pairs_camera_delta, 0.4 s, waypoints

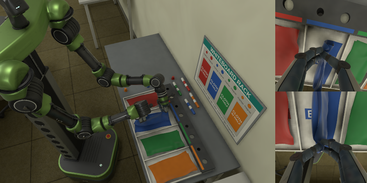R 21 176 1320, 9 61 79, 39 71 -59, 0, tips 0 -5 142, 12 7 144, -12 7 144. L 171 119 1354, 11 60 80, 39 71 -59, 0, tips 0 6 145, 12 -3 147, -12 -4 147. Base. Camera 1227, -6 -62 -78

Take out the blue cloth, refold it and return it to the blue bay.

R: position x=-3 y=-25 z=-32 thumb thumb_x=+0 thumb_y=+19 thumb_z=-11 index index_x=+0 index_y=-16 index_z=-8 middle middle_x=+0 middle_y=-16 middle_z=-8 | L: position x=-2 y=-25 z=-32 thumb thumb_x=+0 thumb_y=-28 thumb_z=-18 index index_x=+0 index_y=+23 index_z=-13 middle middle_x=+0 middle_y=+22 middle_z=-12 | base forward=+0 left=+0 turn_left=+0.0
